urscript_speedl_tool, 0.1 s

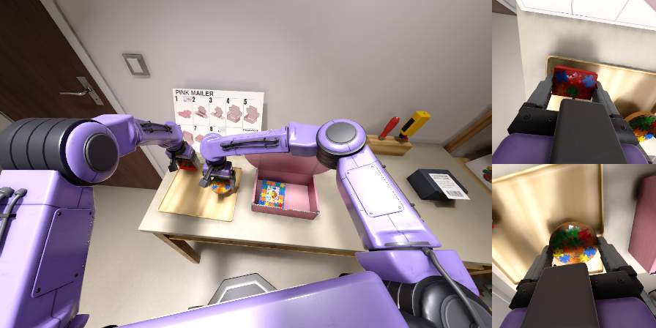R -100 560 366, 0 100 1, 99 0 -16, 88. L -257 566 476, 3 98 21, 99 0 -16, 74. Base. Camera 619, 0 77 64, 100 0 0

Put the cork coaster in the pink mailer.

speedl(in_tool([-0.024, 0.063, -0.089, 0.00, 0.00, 0.00]), a=5) # right
rq_move(44) # right
speedl(in_tool([-0.043, 0.009, -0.084, -0.03, 0.01, 0.15]), a=5) # left
rq_move(81) # left
set_base([0.000, 0.000, 0.00])
